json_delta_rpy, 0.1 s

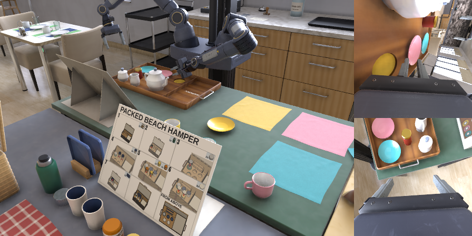R 385 -472 184, 7 43 -90, 98 -18 0, 109. L 300 -61 65, -7 -89 -46, -4 -46 89, 21. Base. Camera 1545 1008 711, -66 -56 -51, -63 77 -3

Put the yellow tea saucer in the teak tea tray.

{"left": {"position": {"x": 0.3, "y": 1.2, "z": 1.3}}}
